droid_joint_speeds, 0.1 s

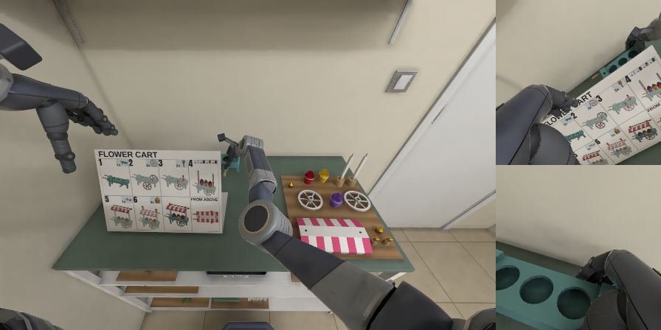R joints -33 73 61 29 -35 -43 9, 739 95 92, 8 47 -88, 100 -4 7, 64, tips 16 3 125, 20 82 125, 3 81 125, -13 81 121, -28 85 110. L joints 67 100 -31 103 90 -115 36, 392 301 414, 0 0 -100, -100 0 0, 96, tips 15 12 123, 21 -106 124, 4 -106 125, -13 -107 122, -28 -104 102. Torso joints 538. Base. Head 0 41. Camera 119 2 607, 75 0 -66, 0 -100 0

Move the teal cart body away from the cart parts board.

[-0.17, -0.01, 0.33, 0.49, -0.15, -0.14, -0.16, 0.49, 0.000, 0.000, 0.000, 0.000, 0.000, 0.000, 0.000, 0.000, 0.000, 0.000, 0.000, 0.000, 0.000, 0.000, 0.000, 0.00, -0.01, 0.00, 0.01, 0.00, 0.00, 0.00, 0.00, 0.000, 0.000, 0.000, 0.000, 0.000, 0.000, 0.000, 0.000, 0.000, 0.000, 0.000, 0.000, 0.000, 0.000, 0.000, 0.002, 0.000, 0.000, 0.00, 0.00, 0.00]
